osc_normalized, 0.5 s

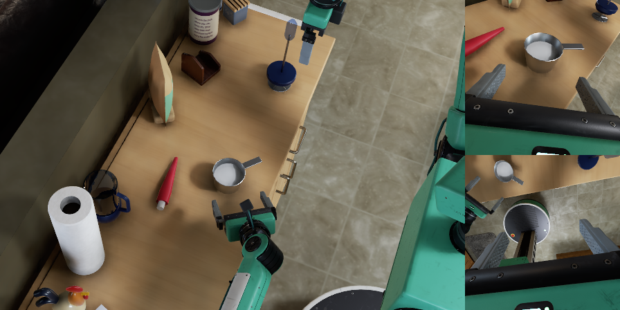R 477 -280 452, 0 0 -100, 0 -100 0, 110. L 523 -50 74, 50 -72 -47, -82 -57 0, 110. Camera 357 703 1542, 13 -50 -85, -93 -37 7

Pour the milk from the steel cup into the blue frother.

[0.000, 0.000, 0.000, 0.000, 0.000, 0.000, -1.00, 0.067, -0.084, -0.052, 0.000, 0.000, 0.000, -1.00]
